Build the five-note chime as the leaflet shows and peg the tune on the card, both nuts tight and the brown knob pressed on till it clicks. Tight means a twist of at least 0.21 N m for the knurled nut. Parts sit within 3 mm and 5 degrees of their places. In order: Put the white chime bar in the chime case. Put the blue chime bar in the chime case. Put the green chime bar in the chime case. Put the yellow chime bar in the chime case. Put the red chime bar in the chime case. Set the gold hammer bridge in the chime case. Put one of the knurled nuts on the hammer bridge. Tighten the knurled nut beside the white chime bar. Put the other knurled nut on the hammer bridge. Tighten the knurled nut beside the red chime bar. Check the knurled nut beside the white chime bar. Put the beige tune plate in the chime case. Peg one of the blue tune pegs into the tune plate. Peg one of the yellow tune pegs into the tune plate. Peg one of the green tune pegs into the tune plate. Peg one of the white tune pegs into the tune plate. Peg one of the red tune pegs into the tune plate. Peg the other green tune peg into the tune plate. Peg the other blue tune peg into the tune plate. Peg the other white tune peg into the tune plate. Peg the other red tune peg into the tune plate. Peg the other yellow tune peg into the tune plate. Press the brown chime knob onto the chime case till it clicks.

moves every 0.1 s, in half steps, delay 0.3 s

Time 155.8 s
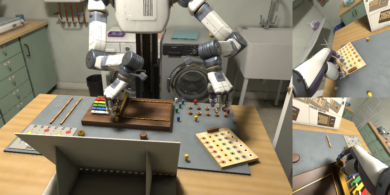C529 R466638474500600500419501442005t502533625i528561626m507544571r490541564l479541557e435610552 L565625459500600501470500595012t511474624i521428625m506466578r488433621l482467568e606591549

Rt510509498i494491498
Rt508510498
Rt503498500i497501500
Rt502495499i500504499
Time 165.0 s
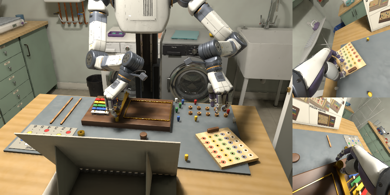C529 R466639474500600500419501442004t499533624i531560625m507544571r490541564l479541557e435610552 L565625459500600501470500595012t511474624i521428625m506466578r488433621l482467568e606591549

Rt509504500i494494498
Rt511505499i494494498
Rt512505498i493494497
Rt512506498i493493497
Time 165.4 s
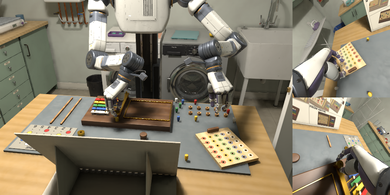C529 R466639474500600500419501442004t501533625i528560626m507544571r490541564l479541557e435610552 L565625459500600501470500595012t511474624i521428625m506466578r488433621l482467568e606591549

Rt512507498i493492497
Rt510509497i494491497
Rt509510497
Rt503499500i498502500
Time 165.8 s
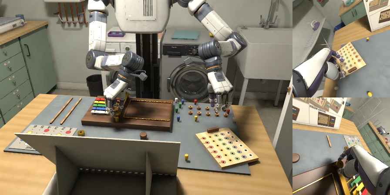C529 R466639474500600500419501442011t508528625i521565626m507544571r490541564l479541557e435610552 L565625459500600501470500595012t511474624i521428625m506466578r488433621l482467568e606591549

Rt501496500i499504500
Rt499495500i501504500
Rt494497500i506502500
Rt488502500i512498500
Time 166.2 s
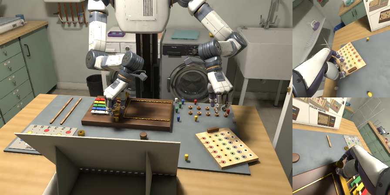C529 R466639474500600500419501442015t515526625i515567626m507544571r490541564l479541557e435610552 L565625459500600501470500595012t511474624i521428625m506466578r488433621l482467568e606591549

Rt484507500i515494500
Rt488509500i511492500
Rt496509499i504492499
Rt504510499i497490498
